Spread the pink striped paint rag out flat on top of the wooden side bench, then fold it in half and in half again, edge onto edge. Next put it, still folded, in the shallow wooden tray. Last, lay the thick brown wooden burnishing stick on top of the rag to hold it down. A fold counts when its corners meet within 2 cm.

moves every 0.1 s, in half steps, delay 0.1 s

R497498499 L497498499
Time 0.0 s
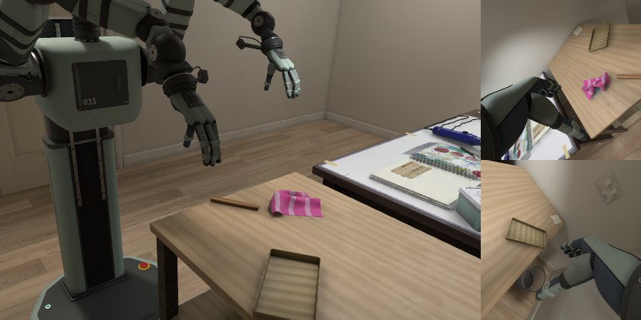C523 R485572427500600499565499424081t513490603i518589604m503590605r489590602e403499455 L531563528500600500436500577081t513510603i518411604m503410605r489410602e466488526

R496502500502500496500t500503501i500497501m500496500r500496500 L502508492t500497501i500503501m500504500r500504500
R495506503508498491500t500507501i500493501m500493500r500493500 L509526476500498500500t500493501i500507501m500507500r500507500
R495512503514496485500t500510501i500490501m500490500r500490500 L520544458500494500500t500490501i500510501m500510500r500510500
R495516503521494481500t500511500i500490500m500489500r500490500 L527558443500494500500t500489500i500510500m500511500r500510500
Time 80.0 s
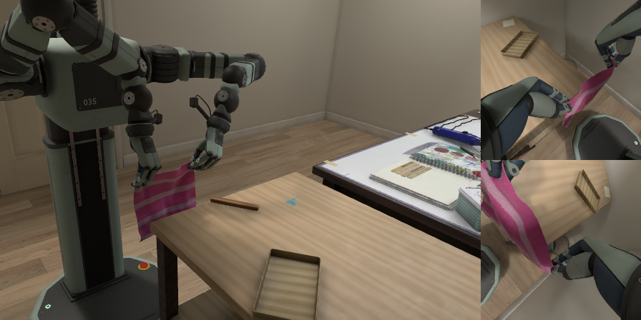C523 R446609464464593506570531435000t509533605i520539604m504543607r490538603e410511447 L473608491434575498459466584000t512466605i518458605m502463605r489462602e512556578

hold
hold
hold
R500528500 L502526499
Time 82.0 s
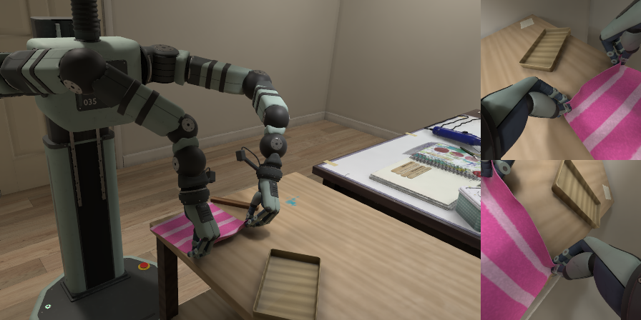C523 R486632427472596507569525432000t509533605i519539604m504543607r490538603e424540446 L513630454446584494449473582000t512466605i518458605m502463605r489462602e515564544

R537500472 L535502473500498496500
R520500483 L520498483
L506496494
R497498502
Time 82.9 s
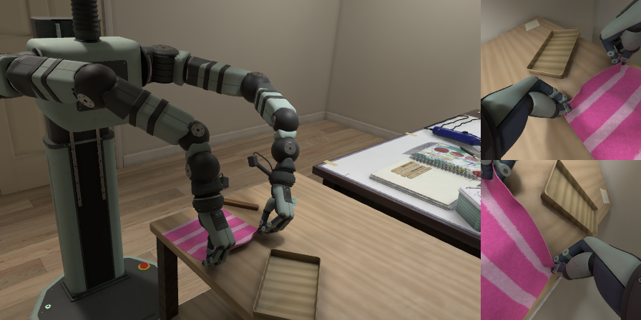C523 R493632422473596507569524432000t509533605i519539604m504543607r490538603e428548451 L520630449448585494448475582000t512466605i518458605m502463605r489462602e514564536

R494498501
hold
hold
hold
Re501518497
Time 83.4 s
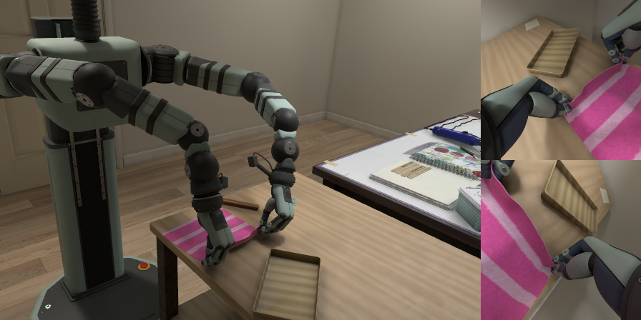C523 R492632422473596507569524432000t509533605i519539604m504543607r490538603e427548451 L520630450448585494448475582000t512466605i518458605m502463605r489462602e514564537

Re500528496
Re500532496
Re497532499
Re503532501
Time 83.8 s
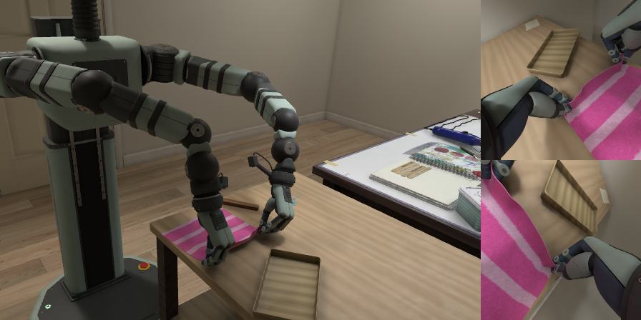C523 R492632422473596507569524432000t509533605i519539604m504543607r490538603e427551450 L520630450448585494448475582000t512466605i518458605m502463605r489462602e514563537

R496498500e501528506
Re502526508
hold
Re501522506
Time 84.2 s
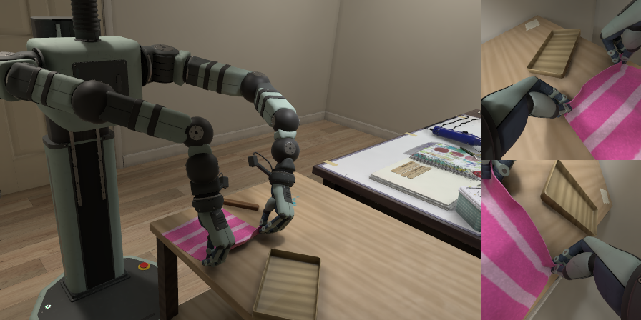C523 R492632422473596507569524432000t509533605i519539604m504543607r490538603e427556449 L520630450448585493448475582000t512466605i518458605m502463605r489462602e514564537

hold
Re500520504
hold
Re495518496
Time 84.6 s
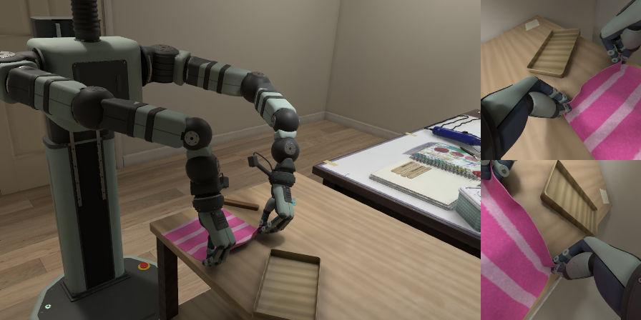C523 R493632422473596507569524432000t509533605i519539604m504543607r490538603e426560449 L520630450448585494448475582000t512466605i518458605m502463605r489462602e514564537

hold
Re491520489
Re489522488
R494500501500502500500e490524487
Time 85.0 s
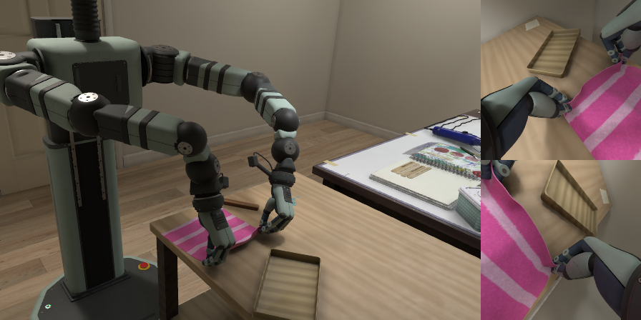C523 R492632422473596507569524432000t509534605i519538604m504543607r490538603e425563447 L520630450448585493448475582000t512466605i518458605m502463605r489462602e514564537

Re491524492
R499498503 L501500502
R512498505e512500521 L515498505
R518498508e522488534 L521498509
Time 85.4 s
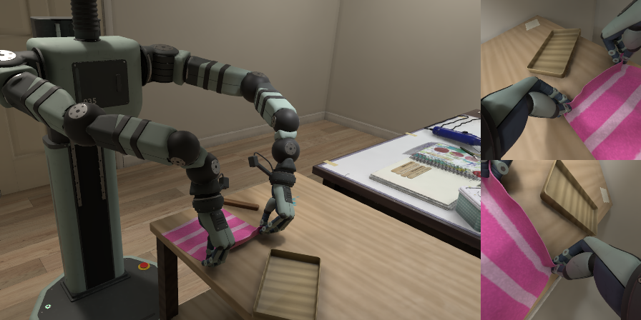C523 R493632422473596507569524432000t509534605i519538604m504543607r490538603e423567445 L521630450448585494448475582000t512466605i518458605m502463605r489462602e514563537

R510498506
R501496502 L502498503
R494498501499500498500
hold
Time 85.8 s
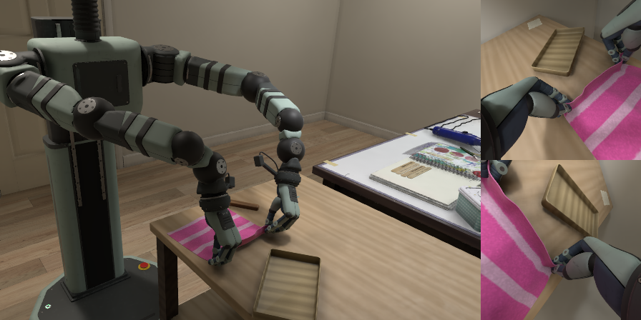C523 R496632423473596507569525432000t509534605i519538604m504543607r490538603e425565449 L524630451448585493448475582000t512466605i518458605m502463605r489462602e514563536

hold
hold
Rt505519493i497493497m500492496r500502500 Lt503480492i498512495m501502498r500498500
Rt504506497i499503500m499502498r499510501 Lt501494497i499500499m500493500r499490501
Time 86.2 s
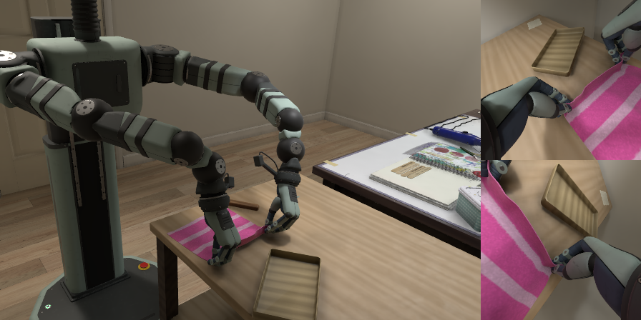C523 R496632423473596507569524432000t509534605i519538604m504543607r490538603e425566449 L524630451448585493448475582000t512466605i518458605m502463605r489462602e514563536

Rt504490500i500516502m499513499r499518501 Lt501510499i500487500m499481501r499484501
Rt504484500i500521501m500517499r500518501 Lt501517500i501483500m501480500r500481500
Rt504482500i499521499m501515499r501510499 Lt501520500i501483499m501483499
Rt501490500m501507499r501507499 Lt500511500i500491499m501491499r500491499
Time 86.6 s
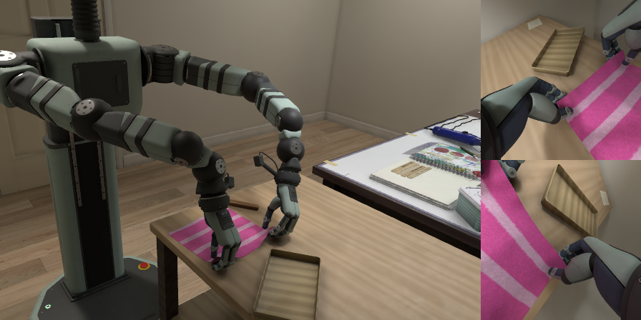C523 R496632423473596507569524432018t513524604i518552605m503556606r489556604e425566449 L524630451448585493448475582019t513476604i518444606m503445606r489445603e514563536

R496500500t500497500i499511499m500502500 Lt500503500i500498500m501497500r501494499
Lr501495500
Ri500506500 Lr501496500
hold
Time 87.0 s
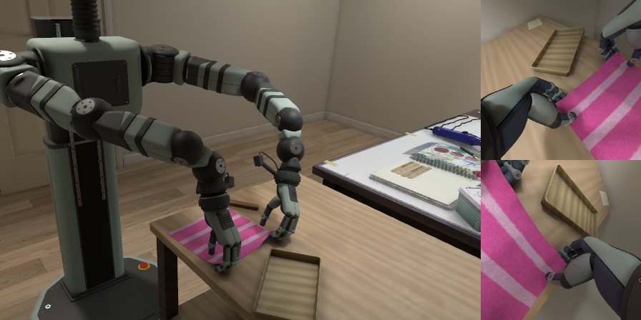C523 R496632423473596507569524432031t513518604i517562604m503561605r490561603e425566449 L524630451448585493448475582030t513482604i518439605m504439605r490439601e514563536

R499496494500502493500i501504501 L503496494
R504490479502506480500i501504502 L516492484r500498501
R504474475505508472500i501499501 L517476481498500497500r500500501
R498452480505508469500i500495501 L512454489495498487500r500502500
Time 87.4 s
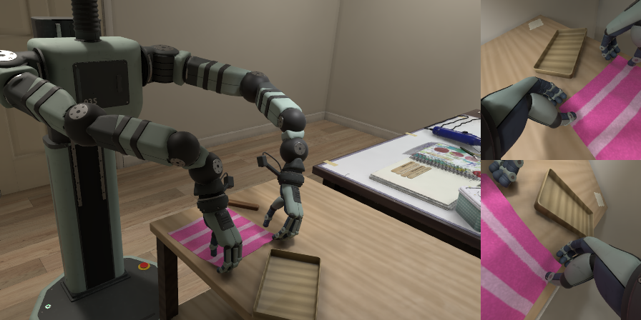C523 R497631420482598508569518430033t513518604i518566605m503561605r490561603e423568445 L526629449448585493448475582030t513482605i518440606m504439605r490436602e513563534

R487442501506508471500i500495500 L495444507493496481500
R469442523508508470500 L477444527491492477500
R453454539508508470500e427542450 L456458544490490476500
R437474555509508472500e424534452 L438474557492490474500e506502582
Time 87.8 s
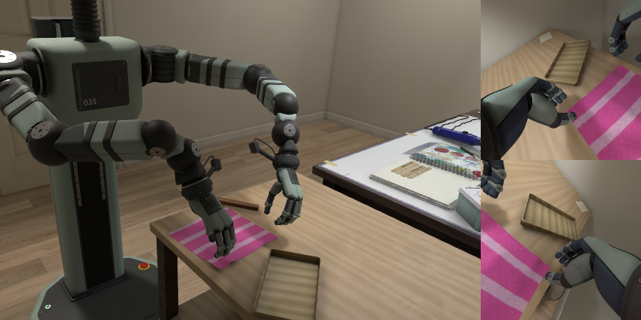C523 R494620422505599513568506427031t513518604i518561605m503561605r490561603e410574432 L525619451461591487442487580030t513482605i518440606m504439605r490438602e515558541

R434490561509506476500e429520458 L432488558494492478500e501506569
R445498553509504483500e448508470 L443496549497494483500e499504547
R464498534507502489500e467502482 L462496531498496489500
R484500516e486498492 L482500513
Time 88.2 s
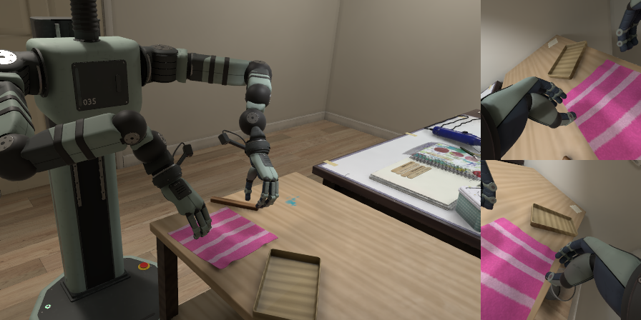C523 R483618433521596518565500424031t513518604i518561605m503561605r490561603e396579424 L513617462477595481436499577030t513482605i518440606m504440605r490438602e516558557

R496500505e499498498 L495500503
hold
hold
hold
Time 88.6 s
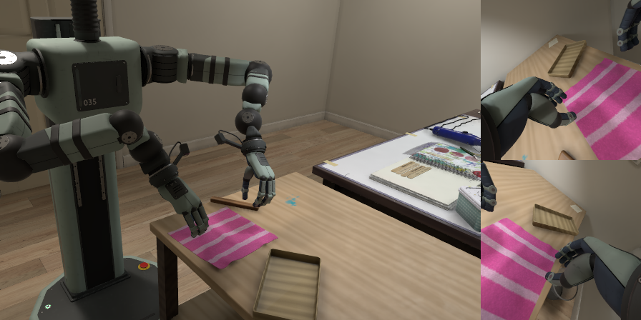C523 R482618434522596519565500424031t513518604i518561605m503561605r490561603e394579422 L513617463477596482436500577030t513482605i518440606m504440605r490438602e516559558

hold
R499498503
hold
R498498501
hold
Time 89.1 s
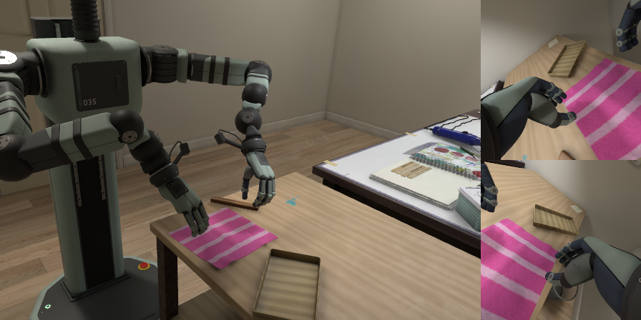C523 R482618434522596519565500424031t513518604i518561605m503561605r490561603e394579423 L513617463477596482436499577030t513482605i518440606m504440605r490438602e516558558

hold
Lt500501500i500499500
Lt500506501i499492501m500507496r500504499
Lt500516501i498482501m500518484r500515491
Lt500523500i496476499m501523467r501526474
Lt500522498i496480497m501516466r502523461
Lm501505476r501511466
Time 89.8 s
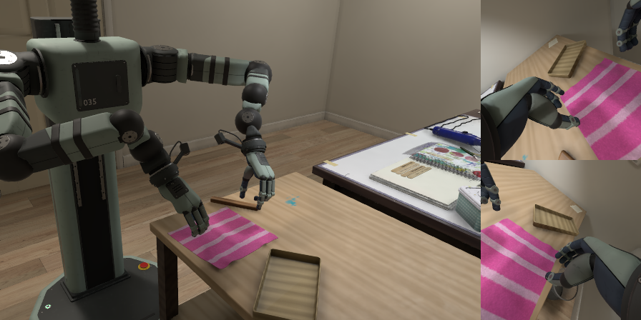C523 R482618434522596519565500424031t513518604i518561605m503561605r490561603e394578423 L513617463477596482436499577044t513496606i516422607m504458588r490455591e516558558

Lt500507498r501502480
Lm500500495r500501494
Lr500500497
hold
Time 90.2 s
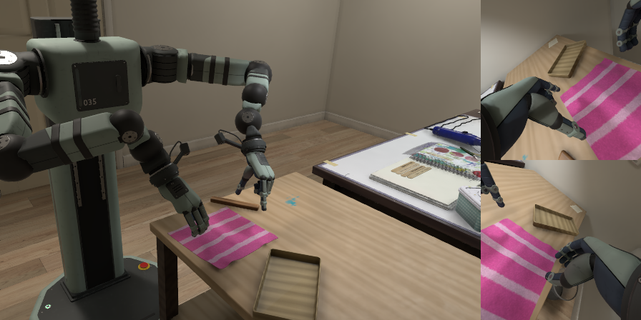C523 R482618434522596519565500424031t513518604i518561605m503561605r490561603e394578423 L513617463477596482436499577059t513510603i513413604m505463564r492466557e516558558

Rt500498501i500503501m500498499
Rt499491502i498511502m500487491r500493496
Rt500481501i497520501m501477475r501477482
Rt500476498i495523497m502480466r502473465
Rt500481497i496516496m501490469r502482461
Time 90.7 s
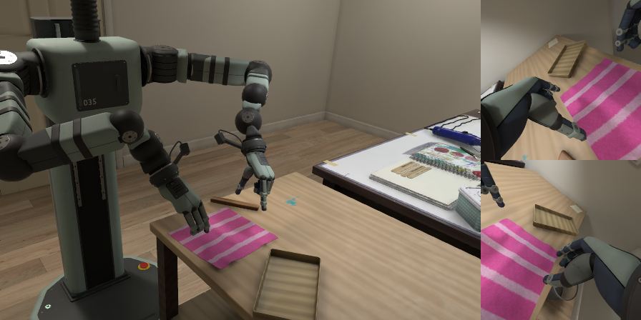C523 R482618434522596519565500424038t512509606i516573607m504547595r490551597e394578423 L513617463477596482436499577060t512511603i513413604m505464562r491466556e516558558

Ri498508497m501499483r501494475
Rt500495499m500500492r500501487
hold
Rr500501497
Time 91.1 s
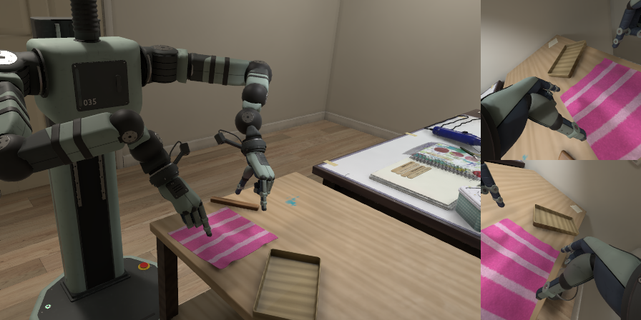C523 R482618434522596519565500424058t512491604i513585605m505537565r492533560e394578423 L513617463477596482436499577060t512511603i513413604m505464562r491466556e516558558

hold
hold
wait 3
R499508503t500505501i500499500 L494510501499498498500t500495501i500501500
R499520503500498500500t500508501i500496500 L491520501t500491501i500504501
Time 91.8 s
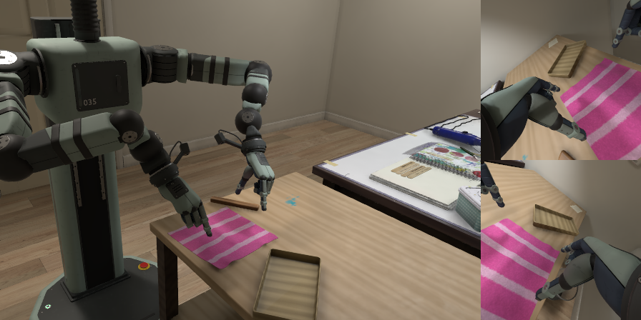C523 R482618434522596519565500424059t512490603i513585605m505537563r492534556e394578423 L513617463477596481436500577060t512511603i513413604m505464562r491466556e516558558

R500526504t500511501i500493500 L489526502500496500500t500489501i500507501
R499526503500496500500t500511500i500493499 L490526503t500489501i500507500
R502526503t500511500i500494499 L489526502500496500500t500489500i500507499
R499526503500496500500t500511500i500494499 L490526503500496500500t500489500
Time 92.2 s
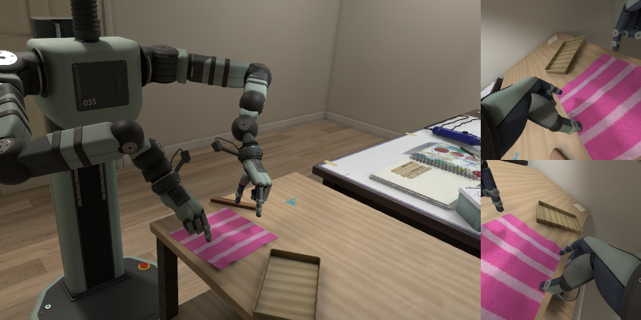C523 R483623435522596519566500425043t513501605i513576606m505537563r492534556e393581423 L511622463478596481434500575044t513499605i513422607m505464562r491466556e516561558

R500524504t500506500 L489524502500496500500t500491500i500505499
R500524504500496500500t500504500i500496500e491518505 L492524502499496498500t500497500
R500522504t500503500i500495500 L491522501t500498500i500505500
R499520503t500503500i500495500m500500499r500500499 L494520501500498500500t500499500i500505500
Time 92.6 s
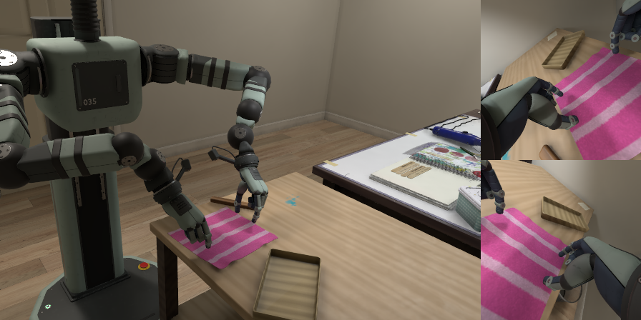C523 R484629436521596520568501427030t512511604i513570605m505537563r492534556e392583424 L510629463479596480432500573030t513489605i513429605m505464562r491466556e516563558

R498514501t500499500i500499500 L497516502i500502500
R497510499t501500500i500499500 L498512501t500492499i500508499m500500499r500500499
R498510501t501508499i501491499m500500499r500500499 L497508499t500501500i500501500m501500500r501500500
R498510501t500501500i500499500m501500500r500500501 L497508499t500493499i500508499m500500499r500500499
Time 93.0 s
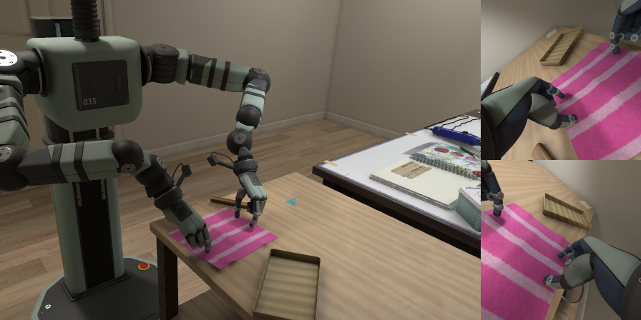C523 R484632436521596520568500427028t513511604i513567605m505537562r492534555e391585424 L509632463479596480431500573025t513487605i513434605m505464562r491466555e515564557

R498506501m500500501r500500501 Lt500503500i500498500m500500501r500500501
Rm500500501
Ri499504500
Ri499504500
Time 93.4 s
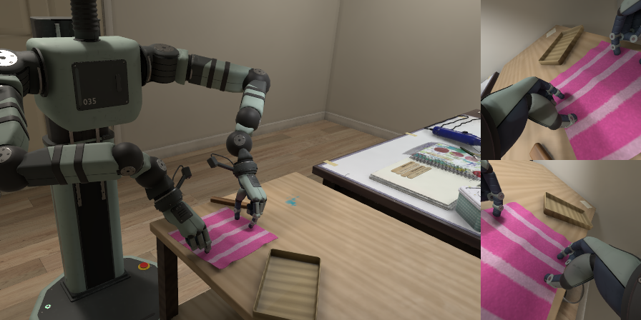C523 R484633436521596520569500427024t513514604i513563605m505537563r492534556e391585424 L509633463479596480431500573024t513486604i513435605m505464563r492466556e515565557

Ri499505500 L498500501
Rt500498500i499505501 L497502499
R498504501 L496506500
R498506501 L495506499
Ri499504500 L496510500
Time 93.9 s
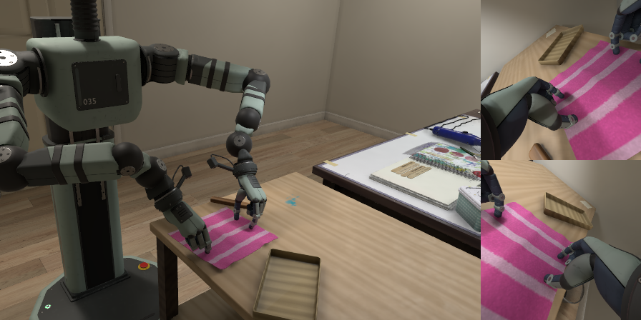C523 R484633436521596520569500427025t513513604i513565605m505537563r492534556e391585424 L509633463479596480431500573026t512487604i513435605m505464563r492466556e515565557

R497508499
Rt500501500
hold
Ri500503500
Li499499501
L496508500
Rt500502500i500500501 Lt500498501i499501501
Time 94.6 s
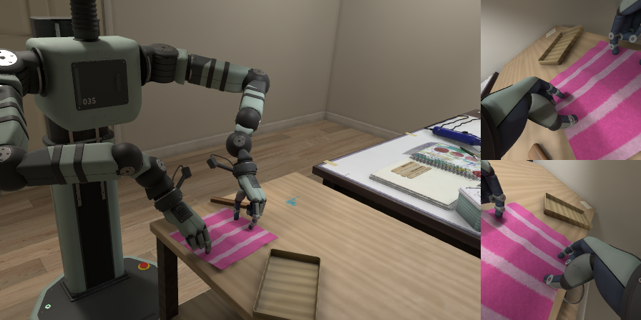C523 R484633436522596520568500427026t513513604i512566605m505537563r492534556e391585424 L509633463479596479431500573026t512487604i513435605m505464563r492466556e515565557

Rt500505500i500496500 Lt500495501i500504500
Ri500495500 Lt500495500i500507500
Rt500505500i500495500 Lt500494500
R497508502t499504500i500495500 L498508501i500507500
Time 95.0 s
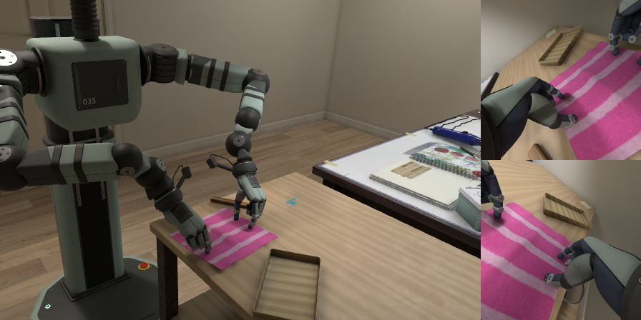C523 R484633436522596520568499427022t513516604i513565605m505537563r492534556e391585424 L509633463479595479431500573024t512487605i512437606m505464563r492466556e515565557

Rt499504500i500495500 Lt500494500i500508500
Rt500504500i500494500 L498508504502500499500t500495500i501508500
R497510502501498502500t500504500 Lt500494499i501509499
R497510502t500504500i500494500 Lt500494499i501509499
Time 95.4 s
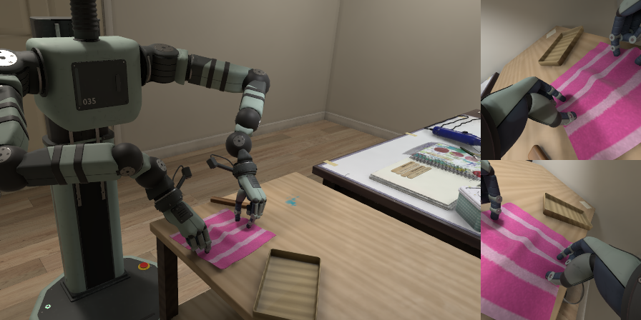C523 R484633436522596520568499427017t513519605i513561606m505537563r492534556e391585424 L509633463479596479431501572015t513481605i512443606m505464563r492466556e515565556

Rt499504500i500494500 Li500509499
R495510503501500502500t499504500i500493500 L497508502t499496500i500506500
Rt499504500i500493500 Lt499497500i501506500
R495508503t499505500i500492500 L495510503t499497500i501506499
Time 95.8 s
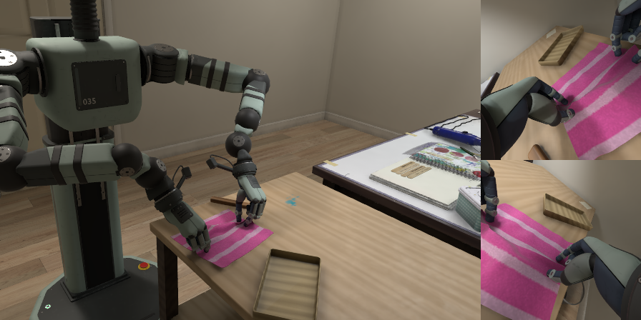C523 R485633436522595520569499427011t513524605i513557606m505537563r492534556e390585424 L509633463479596479431501572006t513476604i513452606m505464563r492466556e515565556

R495510503t500505500i501492499 Lt499496500i501507498
Rt500505500i501491499 L498508504t499496500i501506498
Rt500505499i501492499 Lt499496500
Rt499505500 Lt499499500
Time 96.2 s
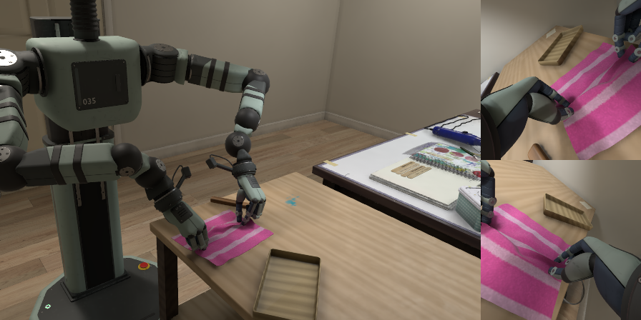C523 R484633436522595520569499427001t513529605i514548606m505537563r492534556e390585424 L509633463479596479431501573000t513473604i514458605m505464563r492466556e515565556

Rt499505500i500494499 L498510501t499500500
Rt499502500
R497508499t499500499i501494498
Rt500506498 L499508503t500495499i500502499r500500499
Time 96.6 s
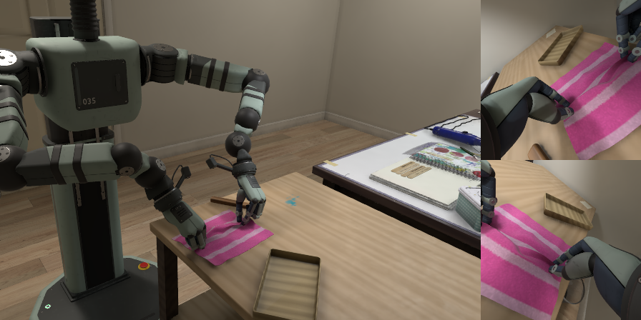C523 R484633436522595520569500427000t513531605i514545606m505537563r492534556e390585424 L509633463479596479431501573000t513473605i514458605m505464563r492466556e515565556

Rt500513496i502489496m500500498r500500498 Lt500489497i501508497m500500498r500500498
Rt501520493i503484493m500500497 Lt501483494i503514494m500500497r500500497
Rt501521492i503481491r500500497 L498508501t501482494i503515493
Rm500500497 Li503515493m500500497r500500498
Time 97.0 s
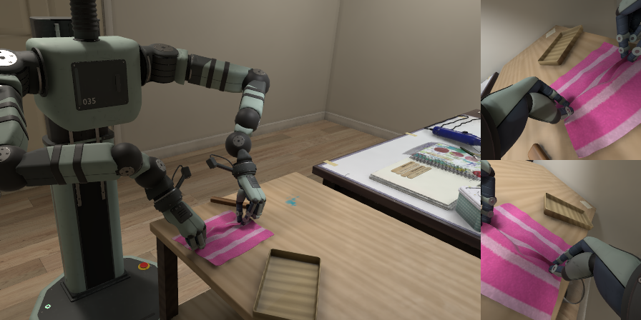C523 R484633436522595521569500427000t514531605i514543606m505537561r492534554e391585424 L509633463479596480431500573000t513472604i514459605m505463561r492466554e515565556

Ri503482492r500500498 Lm500500497r500500498
Rm500500497r500500498 Lt501482494r500500498
Rr500500498 Lm500500497r500500498
Rm500500497r500500498 Lr500500498
Rr500500498 Li503516492m500500497r500500498
Rm500500498r500501498 Lt501484494i503514493m500500499
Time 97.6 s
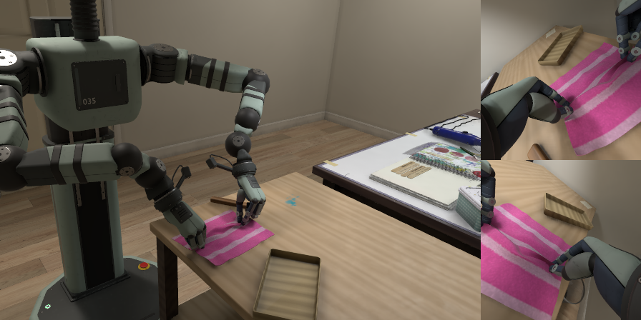C523 R484633436522595520569500427000t513532605i515543605m505537556r492534550e391585424 L509633463479596480431500573000t513471604i514459605m505463556r492466550e515565556

Rm500500498r500501498 Lt500494497i500502498m500500502r500500501
Rm500501498 Lt500509500i499484501m500500505r500500505
Rr500501499 Lt499516500i498476500m500500505r500501505
Rr500501499 Lt499518501i499475500m500500502r500500505
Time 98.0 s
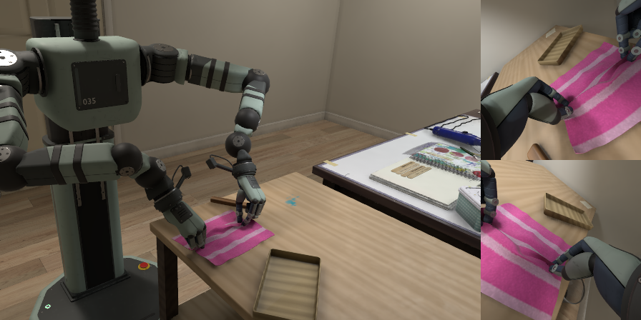C523 R484633436522595521569500427000t513532605i515543605m505537553r492535548e391585424 L509634463479596480431500573002t514473604i514453605m505464558r492466552e515565556

Lt498517500i499478499m500500502r500500502
Lt498513500i499485499m500500503
L498506504t498511500
L498504504t498509500i500502501
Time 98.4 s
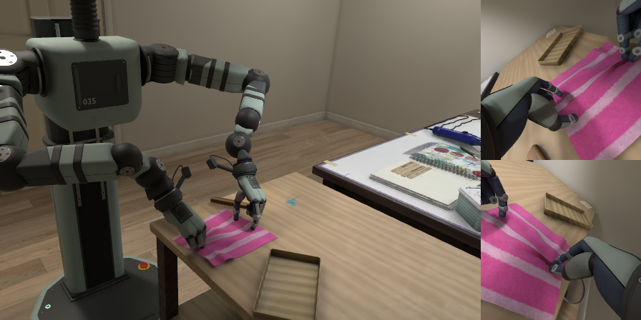C523 R484633436522595521569500427000t513532605i515543605m505538553r492536547e390585424 L509633463479596479431500572030t514488604i512427604m505464562r492466555e515565556

Lt499497500i501507501
Lt500485499i501514500m500500498r500500498
Lt500478497i501518498m500500497
Lt500480497i501516498r500500497
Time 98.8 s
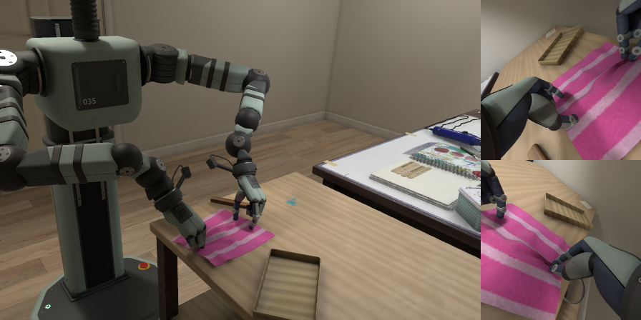C523 R484633436522595520569500427000t513532605i515543605m505538553r492536547e390585424 L509633463479596480431500573027t513488604i513433605m505463562r492466555e515565556

Lt500489498i501509499m500500497
R497506499 L498500501t500496500i500502500r500500498
R497498499 L499492503t500502501i500498501m500500499r500500499
R497490499 L501482502t499509503i499494502m500500502r500500502
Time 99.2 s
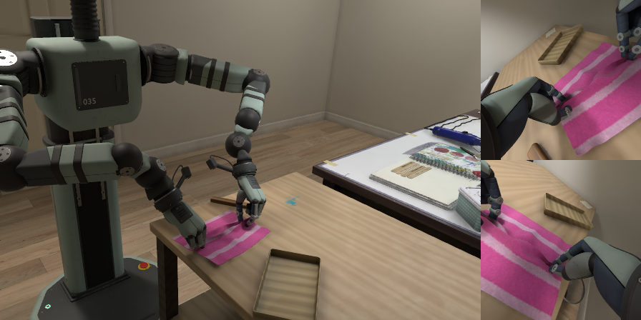C523 R484633436521596521569500427000t513532605i515543605m505538553r492536547e391585424 L509634463479596480431500573002t514470602i514447603m505463558r492466552e515565556

R498482501 L501474502t499512503i499492502m500500502r500500504
R497478502 L499474503t499511502i499494501m500500502
R497484502 L499484503m500500502
Lt500503500
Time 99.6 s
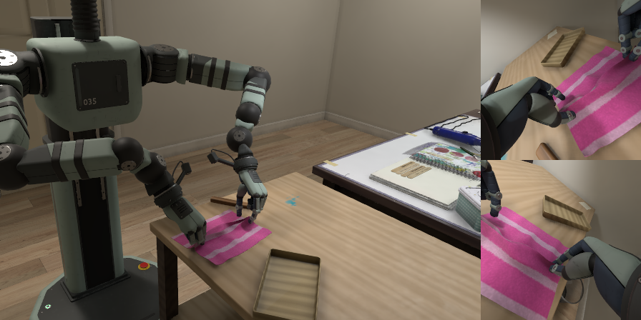C523 R484630436521596520569500427000t513532605i515543605m505538553r492536547e391584424 L509630464479596480431500572017t512481605i513439605m505464560r492466555e516563557

Lm500500502
L497498499
hold
hold
hold
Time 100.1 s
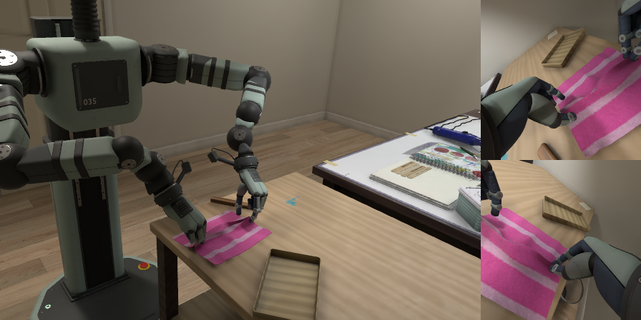C523 R484630436521596520569500427000t513532605i515543605m505538553r492536547e391584424 L510629464479596480431500573019t512483605i513438605m505464562r492466555e516563557

L497498499
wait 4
R498496501
R497488499
R497478499
R496472500
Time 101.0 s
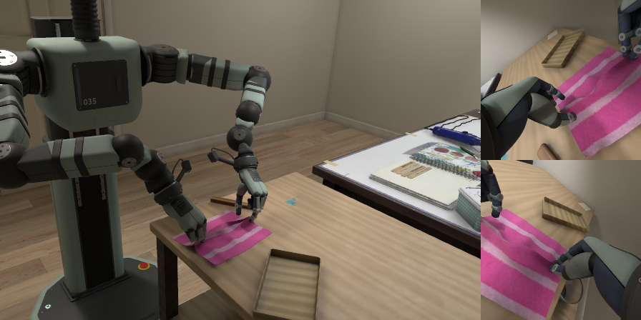C523 R484629436521596520569500427000t513532605i515543605m505538553r492536547e392583424 L510629463479596480431500573019t512483605i513438605m505464562r492466555e516563557

R496472500
R497474499
R497476499e507496500
R496484500
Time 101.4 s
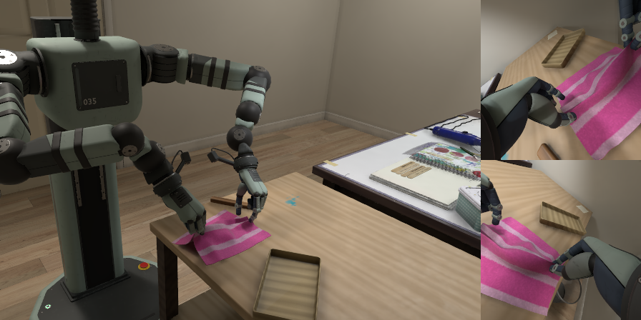C523 R484624436521596520569500427000t513532605i515543605m505538553r492536547e393580423 L510629463479596480431500573019t512483605i513438605m505464562r492466555e516563557

hold
hold
hold
hold
R501484502
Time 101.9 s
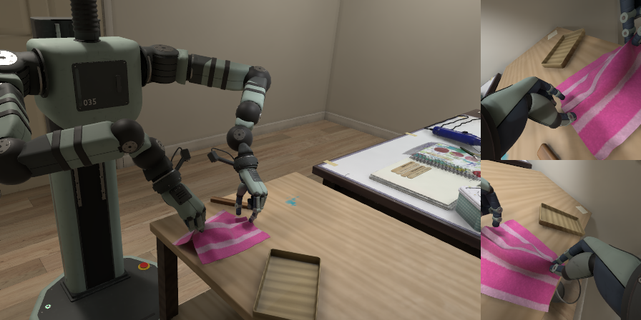C523 R484622436521596520569500427000t513532605i515543605m505538553r492536547e393581423 L510629463479596480431500573019t512483605i513438605m505464562r492466555e516563557

R502468503
R502462503
R500466504e512464493
R498478501
